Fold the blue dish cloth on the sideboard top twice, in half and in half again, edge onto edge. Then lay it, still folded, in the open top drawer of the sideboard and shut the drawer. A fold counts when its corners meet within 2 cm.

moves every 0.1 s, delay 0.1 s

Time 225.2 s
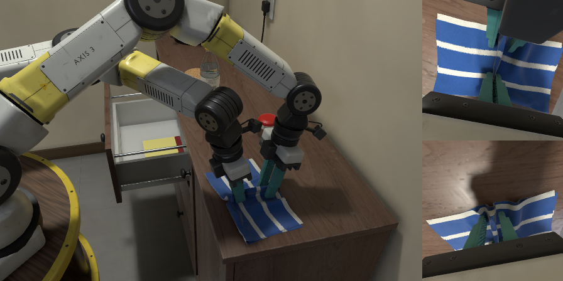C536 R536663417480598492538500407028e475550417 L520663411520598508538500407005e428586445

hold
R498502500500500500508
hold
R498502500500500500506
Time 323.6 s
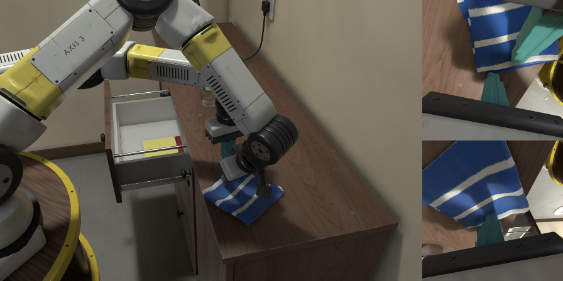C536 R511660424471583548415501448000e471544417 L513662440500600500410500455000e426590449

L498500499
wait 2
L499499500
R499500500 L499500500
R499501501 L499501500
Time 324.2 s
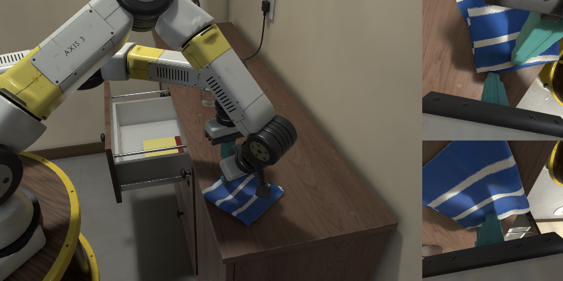C536 R511660424471583548415501447000e471544417 L513663440500600500410500455000e426591449

R498501501 L498501499
R498501501 L498502499
R498501501 L499502500
R498501500 L499503500
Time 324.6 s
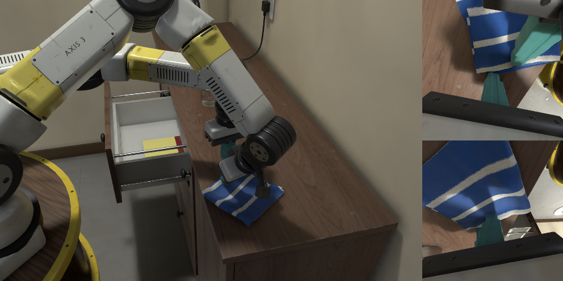C536 R511661425471583548415501447000e471545418 L513663440500600500410500455000e426591449

R497501499
R495501497 L498502500
R493501495
R492502494
